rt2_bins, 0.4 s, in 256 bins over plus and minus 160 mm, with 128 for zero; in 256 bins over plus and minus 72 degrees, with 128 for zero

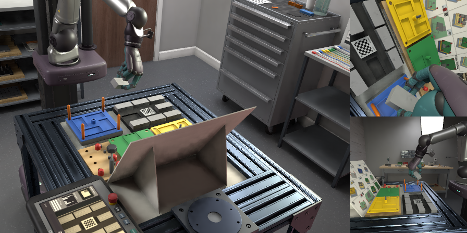R 505 78 1017, -32 -47 -82, 87 20 -45, 28, tips 15 24 124, 24 67 125, 6 68 125, -10 43 56, -22 42 51. Base. Camera 1597 -443 1643, -69 49 -53, 53 84 9

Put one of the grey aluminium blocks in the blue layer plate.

0 127 119 138 112 145 139 219 128 128 128 128 128 128 128 128 128 128 128 128 128 128 128 128 128 128
